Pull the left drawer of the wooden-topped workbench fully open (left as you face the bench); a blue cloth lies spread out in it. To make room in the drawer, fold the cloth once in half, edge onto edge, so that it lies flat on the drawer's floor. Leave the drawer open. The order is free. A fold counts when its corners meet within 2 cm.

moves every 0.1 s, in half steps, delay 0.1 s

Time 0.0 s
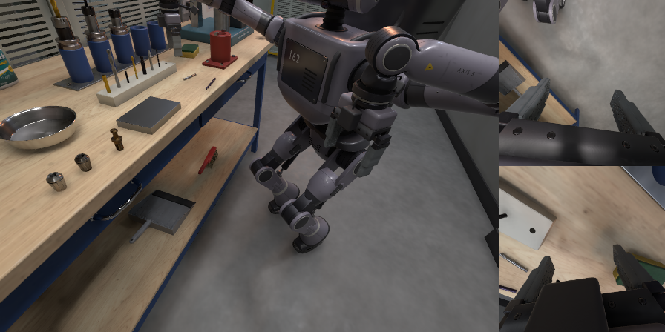C541 R434577502499600499458500591094e481540555 L557581351499600500543501410094e628539346

hold
L499500499
L489504491500502506500
L476510479501504513500e502520493
L462518464502506523500e503532492
L448526450500508530500e503542489
L434532435495512537500e498554486
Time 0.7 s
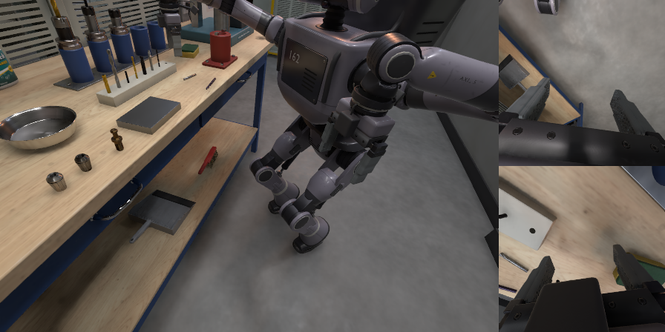C541 R434577502499600499458500591094e481540555 L551584345487599501540506408094e629545344

L422538422491516541500
L410546414483520544500e484574482
L400554409475524544500e475578484
L392558409465528542500e464580484
L384564416457532539500e454578487
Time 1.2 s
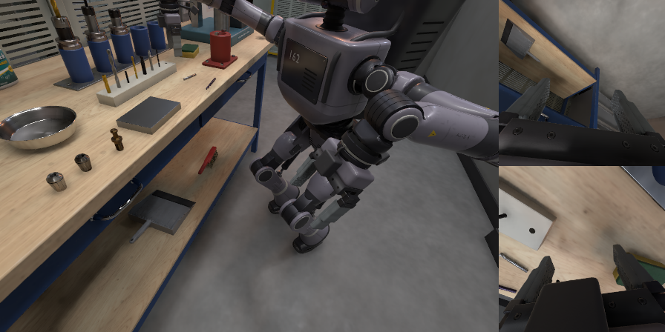C541 R434577502499600499458500591094e481539555 L528596323451587494520504402094e623566340

L378562432447536534500e443572490
L372560453439540528500e432566493
L365552475432546526500e424562499
L360542502426550523500e419552503
L364528528422550518500e417540507
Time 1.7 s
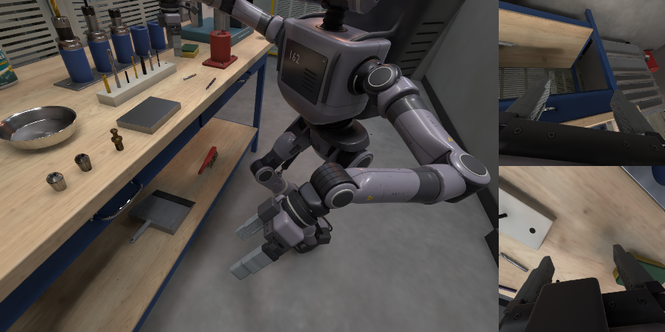C541 R434577502499600499458500591094e481540555 L498610310426564480491461408094e608581338

L370514549421550517500e417530509
L376506568423550515500e417522512
L389498577428548516500e424514514
L406492581434544513500e434510516
L425490578441538512500e444504515
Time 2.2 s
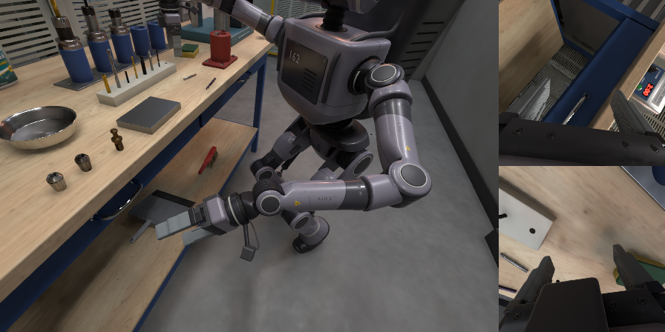C541 R434577502499600499458500591094e481540555 L462614326407534485471409472094e582588341

L444490569454532512500e455502513
L460494552467524508500
L480496529481514503500
L492498512493506501500
L499500501
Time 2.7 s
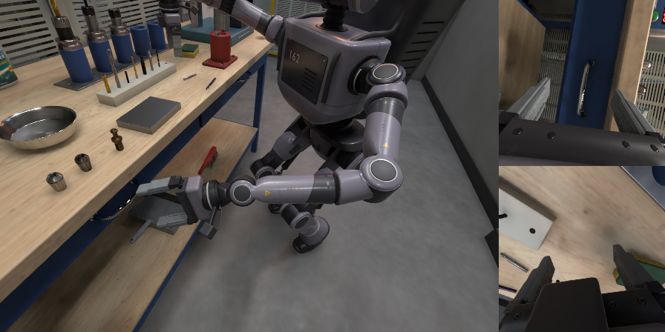C541 R434577502499600499458500591094e481540555 L450613340403524496475403509094e575588343

hold
hold
L484502503500500500460
L467506508500500500460
L451510511500500500460
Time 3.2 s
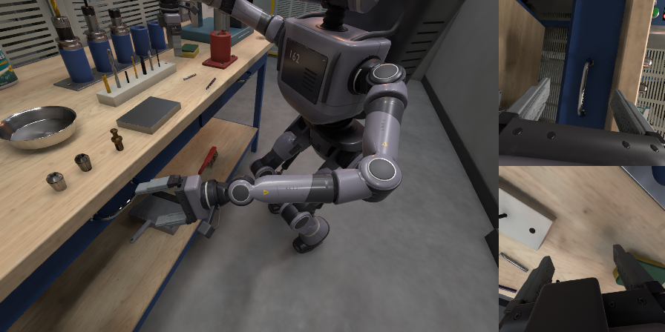C541 R434577502499600499458500591094e481540555 L448613341403524496476403509094e571588345

L443514511500498500460
L441512512500498503483
L446512511
L457510509500500500500
L467504505
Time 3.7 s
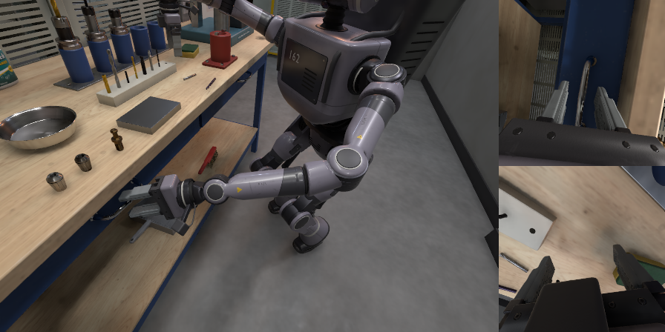C541 R434577502499600499458500591094e481540555 L434617344403523496476403509042e556586353

hold
hold
L500500500
hold
L500500500500500500460
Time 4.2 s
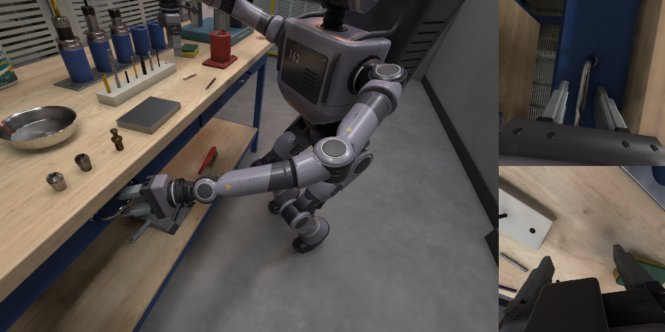C541 R434577502499600499458500591094e481540555 L431617345403524496476403509042e553585355

L501500499500500500460
L500500500500500500460
hold
L500500500500500500481
hold
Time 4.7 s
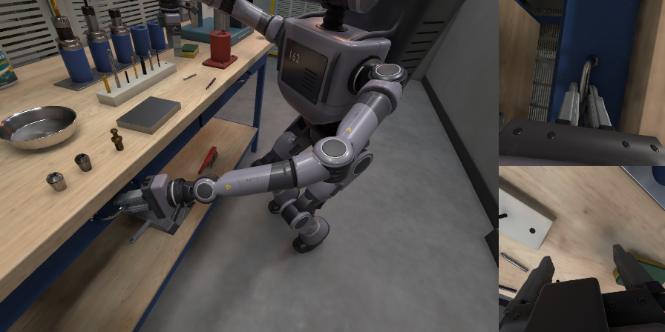C541 R434577502499600499458500591094e481540555 L431617345403524496476403509015e553585355

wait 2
L501500499
L510500496
L522500491
L540502485
L558502478
L575502473
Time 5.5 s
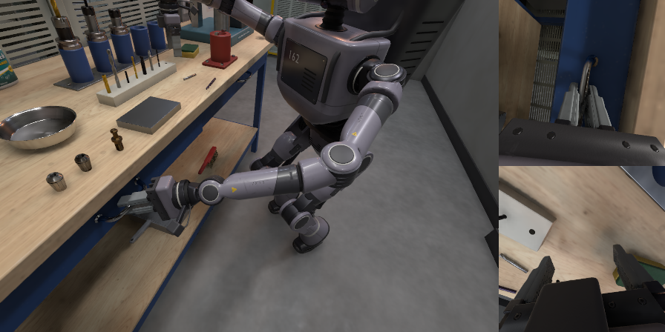C541 R433577502499600499458500591094e481540555 L437617342403524496476403509015e561587350

L582504469
L590504465
L597504462
L603504459
L603504459
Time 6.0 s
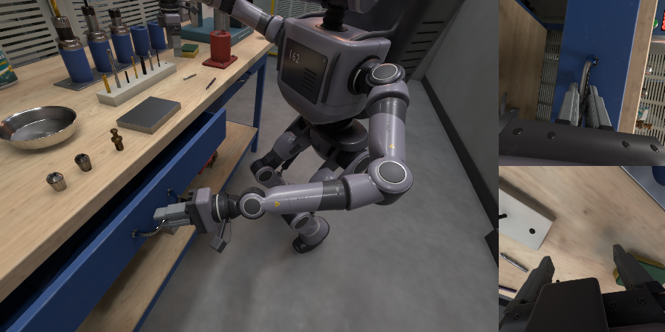C541 R434577502499600499458501591094e481540555 L462617333403523496476403509015e585588341

L604506458
L604506458
L604506458
L603506456
L603506456
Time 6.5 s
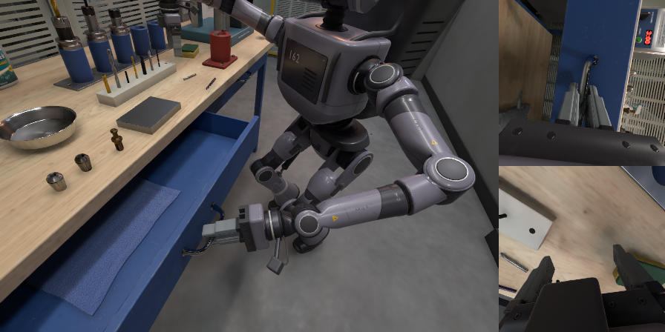C541 R434577502499600499458501591094e481540555 L489617323403523497477403509015e609579338

L603506456
L605506455
L606506454
L606506454
L602506455
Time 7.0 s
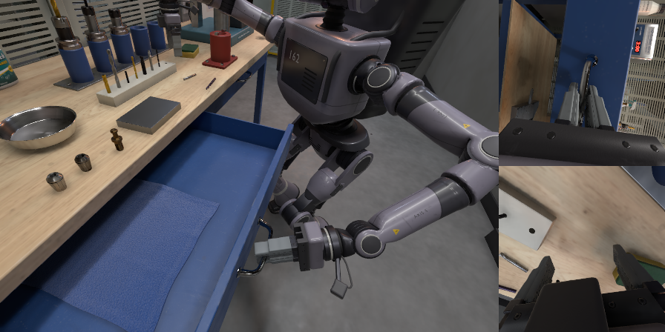C541 R434577502499600499458501591094e481540555 L517617313403523497477403509015e626565340

L596506457
L584506462497496497500
L568506468
L555506472
L541506477500498497500
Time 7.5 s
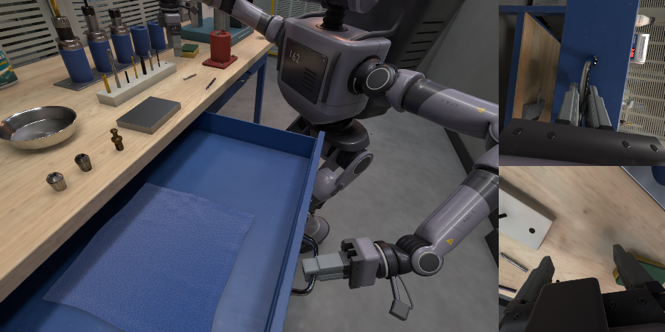C541 R434577502499600499458501591094e481540555 L537617306403523496477403509015e631556343

L531504480
L518504487
hold
hold
L501502499500500500500
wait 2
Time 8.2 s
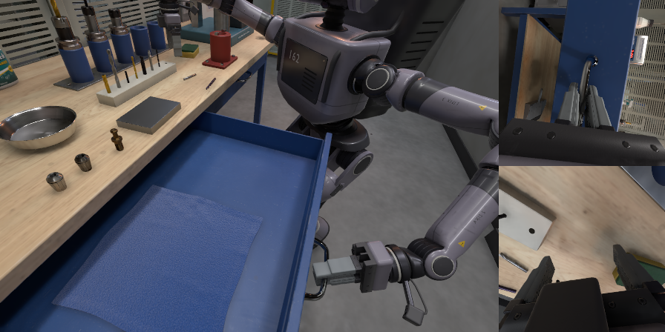C541 R434577502499600499458500591094e481540555 L540617305403523496477403509015e632555344

hold
L500500500
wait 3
L500500500500500500540
L500500500500500500540
L500500500500500500540
L500500500500500500540
L500500500500500500527
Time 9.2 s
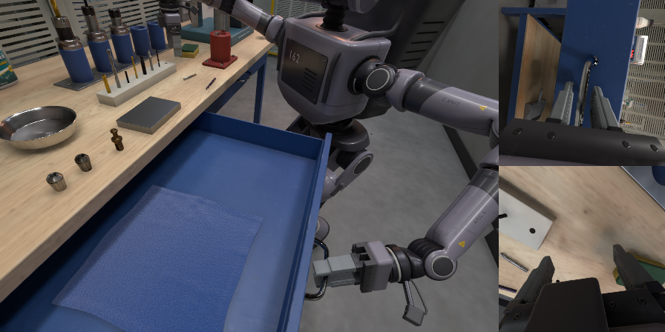C541 R434577502499600499458500591094e481540555 L540617305403523496477403509056e632555344

hold
hold
L513500496499498499500
L533498492
L550486493499504499500
L557470498500512500500
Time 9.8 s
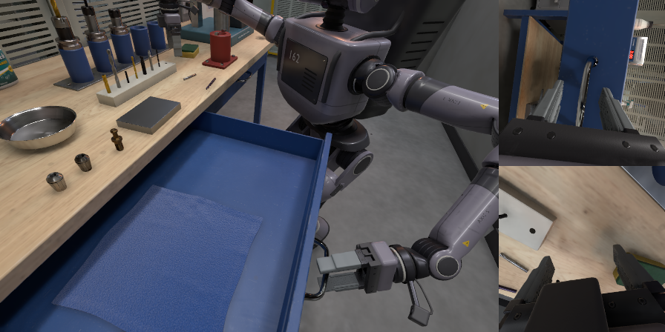C541 R434577502499600499458500591094e481540555 L544616304403524495476403509056e633552345

L543454500500522500500
L519444497500530500500
L500438497500536500500
L495440497500538500500
L493442498500538500500
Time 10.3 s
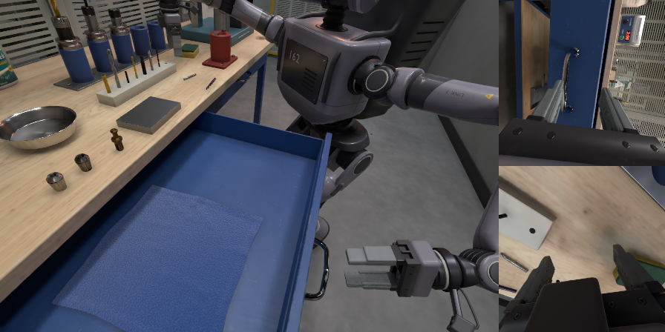C541 R434577502499600499458500591094e481540555 L551602303405524520479403515056e632550345

L492444500500538500500
L486446505497538497500
L477452510493536493500
L465462518491532487500
L452472524487528482500
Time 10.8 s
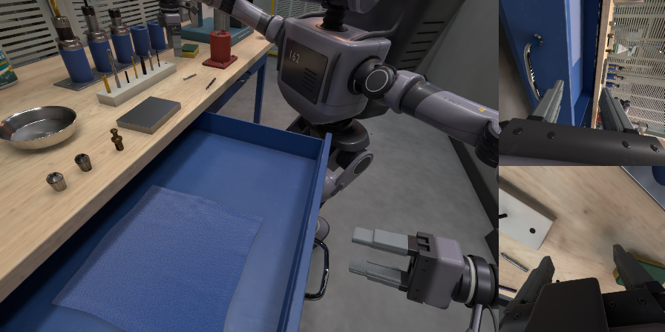C541 R434577502499600499458500591094e481540555 L547588304419529550482405525056e624565340

L439486531481522479500
L430498539476514476500
L425508543473510476500
L425514543473508476500
L424514541473508476500
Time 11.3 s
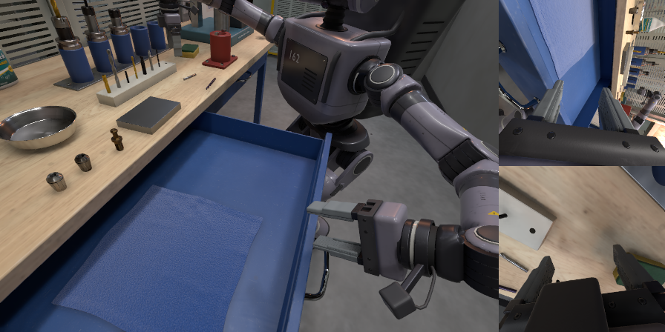C541 R434577502499600499458500591094e481540555 L530587314437555554468418547056e610572337

L424514544472508474500
L424514544472508474500
L425516543473508476500
L430520539473506476500
L433528539472506474500
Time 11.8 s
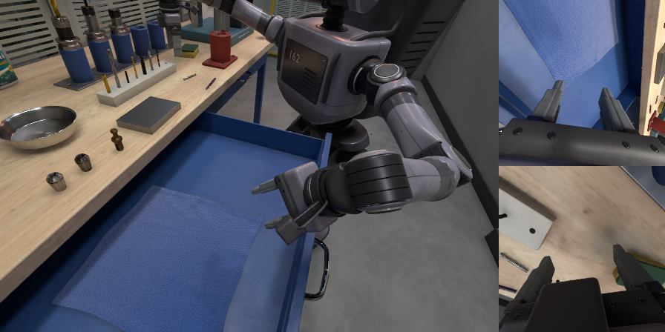C541 R434577502499600499458500591094e481540555 L510591325456581540456442569056e590573336

L440538532473508476500
L447550528473508476500
L452564524473506476500
L458576522472508474500
L465586518473508476500
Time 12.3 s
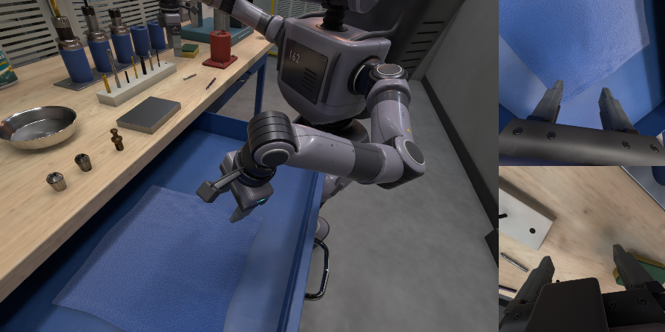C541 R434577502499600499458500591094e481540555 L495604333480596519451473583056e571573341

L468588515473508476500
L474576510477506480500
L480560510481504485500
L490536504489502491500
L496516501
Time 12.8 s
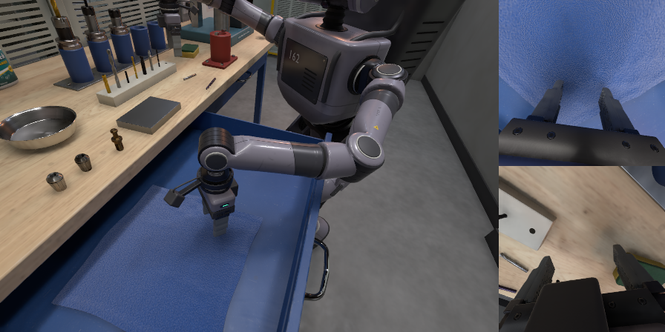C541 R434577502499600499458500591094e481540555 L488624337499600500454500589056e559577348

hold
L500500500499500501500
hold
hold
L499500501501500499500
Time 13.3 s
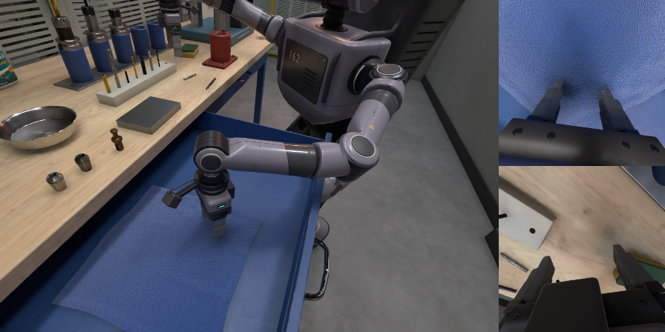C541 R434577502499600499458500591094e481540555 L488625337499600498454501589056e559577348

L497504505
L494506508501500499500
L494506508
L496508504
L499510501
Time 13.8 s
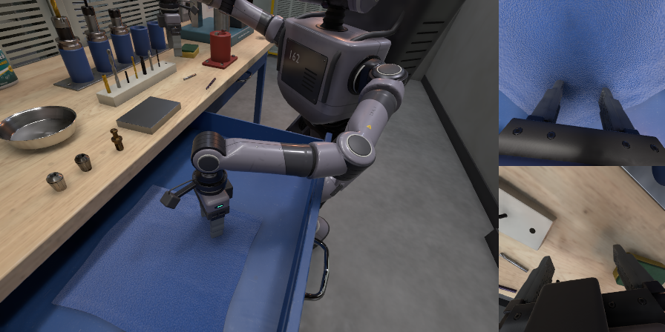C541 R434577502499600499458500591094e481540555 L486626338500600499454501589056e557578349

L500512500
L500512500
L500512500
L500500500
hold
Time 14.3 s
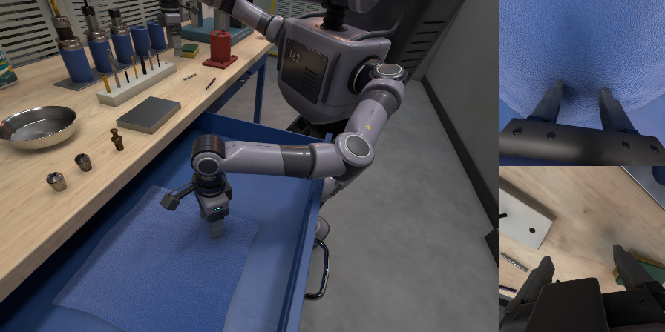C541 R434577502499600499458500591094e481540555 L486628338500600499454501589056e557578349

hold
hold
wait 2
L501502501
L508502512
L517502525501502499500
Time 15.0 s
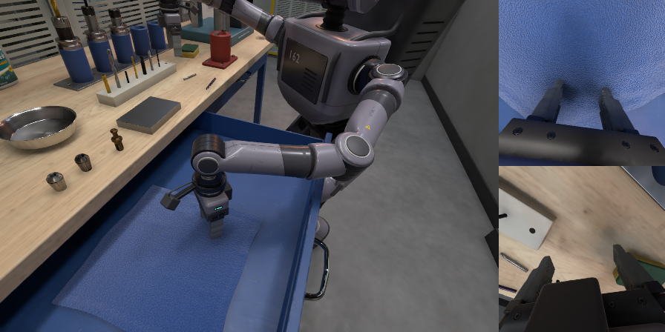C541 R434577502499600499458500591094e481540555 L487628339500600499454501589056e558578349

L526504538501504499500
L534504547501506501500
L541504558501506501500
L543504561501506499500
L543504563501506499500
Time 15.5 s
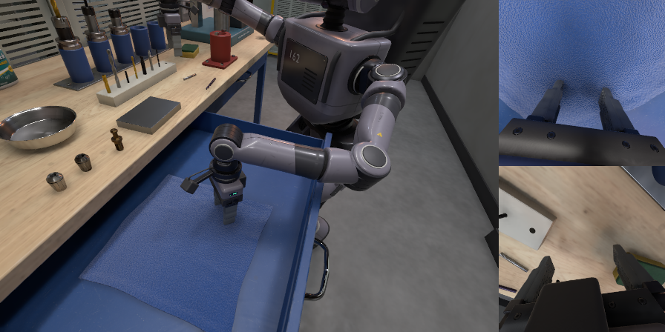C541 R434577502499600499458500591094e481540555 L496628352499600499458500591056e567582344

L543504563501506499500
L545504562503506497500
L545504562503506497500
L545504562501506499500
L545504562501506499500
